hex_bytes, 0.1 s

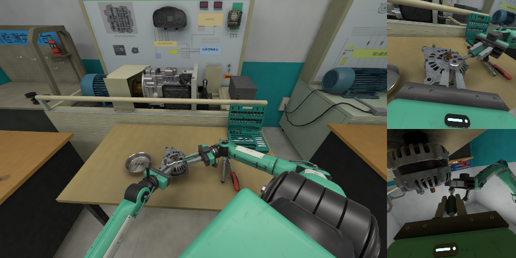R -26 583 492, -94 5 -33, 33 -1 -94, 21. L -118 603 463, 45 31 84, 88 0 -47, 12. Camera 735, 0 62 79, 100 0 0

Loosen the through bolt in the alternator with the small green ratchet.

7FF77B81068C8057EEFFF8007FE7FF801800800E87
